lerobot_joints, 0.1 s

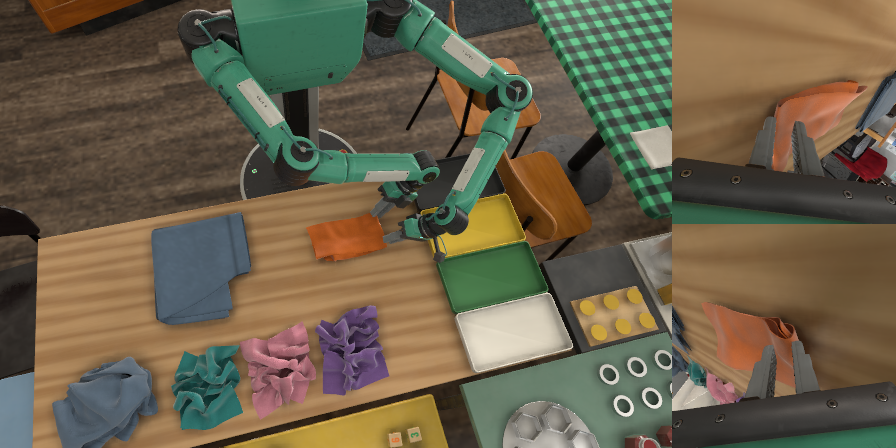R joints 77 -21 -109 65 -107 110 -95, 493 141 42, 17 -61 -78, 0 79 -61, 18. L joints 73 45 -96 87 -55 56 18, 585 153 39, -17 -67 -72, 0 -73 68, 18. Torso joints 647. Base. Camera 1034 -170 1293, -39 13 -91, 25 97 3
{"right_j1.pos": 77.1, "right_j2.pos": -21.3, "right_j3.pos": -108.5, "right_j4.pos": 64.6, "right_j5.pos": -107.0, "right_j6.pos": 109.8, "right_j7.pos": -94.9, "right_grip.pos": 16, "left_j1.pos": 72.7, "left_j2.pos": 45.1, "left_j3.pos": -96.2, "left_j4.pos": 86.5, "left_j5.pos": -55.3, "left_j6.pos": 56.0, "left_j7.pos": 18.5, "left_grip.pos": 16, "t1.pos": 646.7, "forward.pos": 0.0, "left.pos": 0.0, "turn_left.pos": 0.0}

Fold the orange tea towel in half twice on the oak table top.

{"right_j1.pos": 77.4, "right_j2.pos": -21.0, "right_j3.pos": -107.6, "right_j4.pos": 65.1, "right_j5.pos": -106.8, "right_j6.pos": 109.1, "right_j7.pos": -94.7, "right_grip.pos": 16, "left_j1.pos": 73.3, "left_j2.pos": 45.5, "left_j3.pos": -96.4, "left_j4.pos": 86.9, "left_j5.pos": -55.8, "left_j6.pos": 56.4, "left_j7.pos": 19.0, "left_grip.pos": 16, "t1.pos": 646.6, "forward.pos": 0.0, "left.pos": 0.0, "turn_left.pos": 0.0}
